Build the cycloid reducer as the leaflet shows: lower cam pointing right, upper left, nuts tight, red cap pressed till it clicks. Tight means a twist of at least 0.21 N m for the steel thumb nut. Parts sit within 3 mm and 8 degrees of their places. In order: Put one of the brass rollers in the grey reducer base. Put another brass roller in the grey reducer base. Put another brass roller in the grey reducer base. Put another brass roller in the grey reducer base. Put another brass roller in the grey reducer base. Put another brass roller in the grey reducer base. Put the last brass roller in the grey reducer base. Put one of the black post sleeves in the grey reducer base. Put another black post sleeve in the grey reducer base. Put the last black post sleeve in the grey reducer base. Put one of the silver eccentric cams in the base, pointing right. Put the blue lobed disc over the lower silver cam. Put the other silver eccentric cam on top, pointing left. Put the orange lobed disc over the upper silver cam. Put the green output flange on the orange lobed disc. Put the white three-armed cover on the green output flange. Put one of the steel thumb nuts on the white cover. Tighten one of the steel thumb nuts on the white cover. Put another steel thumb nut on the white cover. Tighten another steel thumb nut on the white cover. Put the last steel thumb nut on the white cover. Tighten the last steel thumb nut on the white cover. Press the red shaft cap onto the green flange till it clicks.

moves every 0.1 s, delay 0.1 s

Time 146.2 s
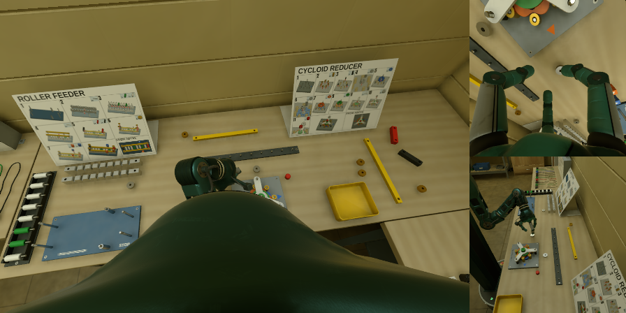C561 R487669315499600508416504446053t500465652i530517652m470517652e499646249

R432499513503491503500t500503501m502499501
R432500511501491503500t500502501i500500502m500500502
R434500508499491503500t500504499i495497498m505497499
R435501505498492502500t500513496i483490493m516491494
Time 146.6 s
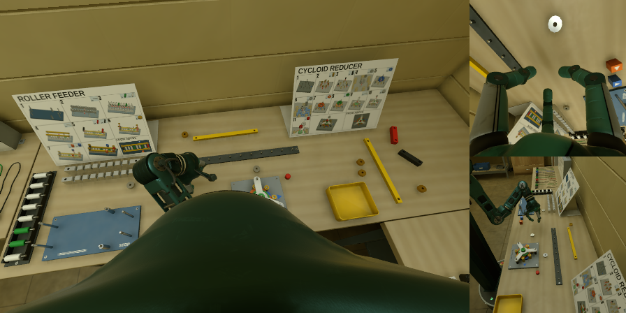C561 R459668320495599510424503435043t500470652i525515653m474515652e489644259

R436502504498491501500t500502499i497498499m502499499
R437503504498491500500t500497502i506503503m495503502
R439504505498490499500
R441505504498489498500
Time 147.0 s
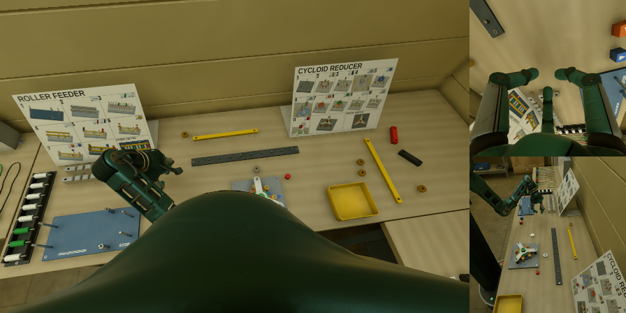C561 R432669321495600507433501426036t500473652i522512652m478513651e474639267

R443508503497489498500i502501500
R444511502497490498500
R448517503497492498500
R454521504498494498500
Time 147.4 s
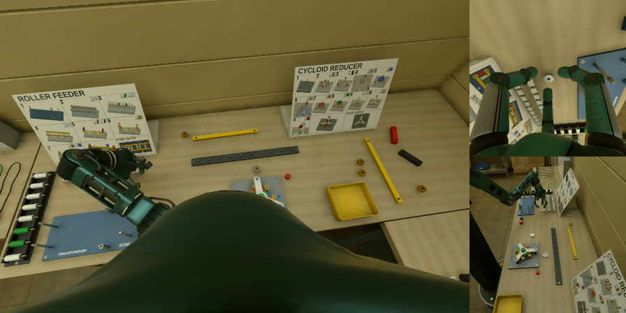C561 R408673322498600502445501417041t500471653i525514652m475514652e457629273

R469521503499496499500
R484518502500497501500
R495513501
R499506501500499501500
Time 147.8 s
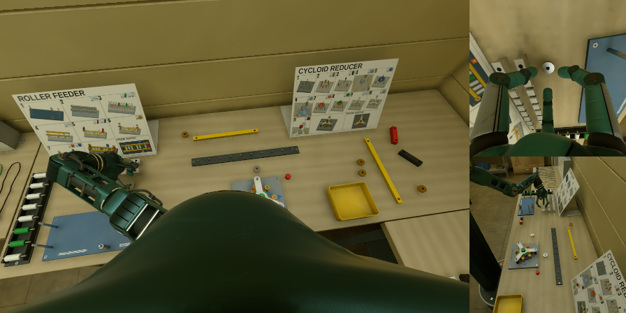C561 R397682323500600500449500414041t500471653i525514652m475514652e446619276

hold
hold
R500501500
hold
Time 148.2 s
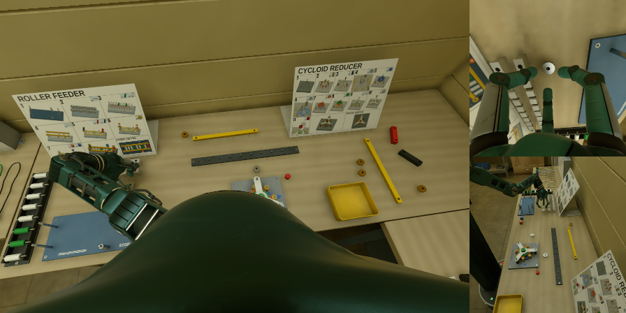C561 R397682323500600500450500414041t500471653i525514652m475514652e446619276

hold
hold
R501513500
R500525499t500503500i498499500m502499500
R500527499t500506500i496498500m504498500
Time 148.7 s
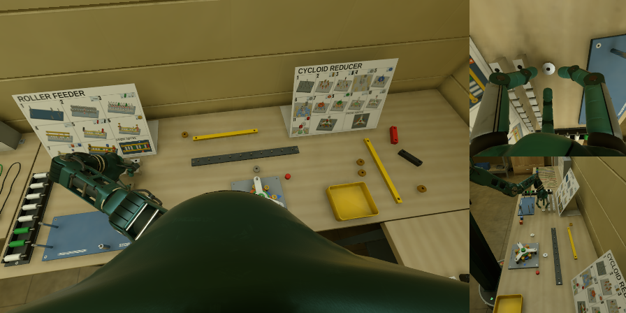C561 R397684324499600500450500414041t500471653i525514652m475514652e445619276

R499521500
R500512501t500506500i496498500m504498500
Rt500506500i496498500m504498500
R500500500t500506500i496498500m504498500
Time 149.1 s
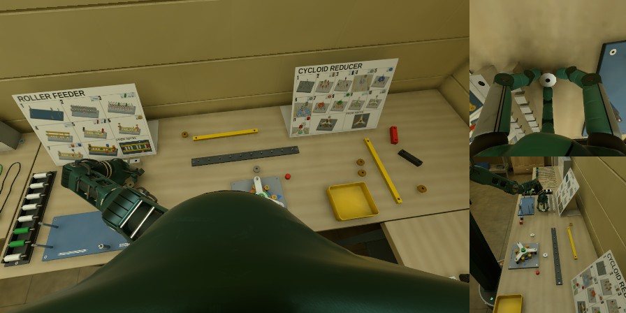C561 R397694323500600500450500414031t500478653i521512652m479512652e443616278

Rt500506500i496498500m504498500
Rt500504498i496498498m504498498
Rt500510495i488493494m512493494
R500500500t500515491i481489489m519489489
